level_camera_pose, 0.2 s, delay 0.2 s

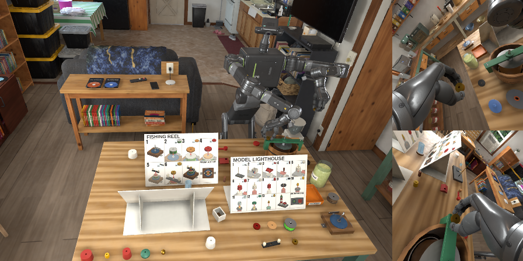R 496 953 1287, -2 100 0, -98 -2 22, 22, tips 16 25 125, 23 61 126, 7 64 126, -10 43 56, -22 42 51. L 794 808 1417, 1 100 -2, -20 2 98, 19, tips 15 -28 124, 23 -63 125, 6 -62 125, -10 -43 56, -22 -42 51. Base. Camera 1161, 3 58 81, 100 -6 0
R624738572498600500402498522022t500500500i500500500m500500500r500500500l500500500 L699702604501600498480502598019t500500500i500500500m500500500r500500500l500500500 B500500500

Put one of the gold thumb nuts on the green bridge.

R624739572498600499421498438037t499496500i500512500m500508500r500499504l501498505 L698702604501600498480502598004t501487497i499508497m500505498l501500500
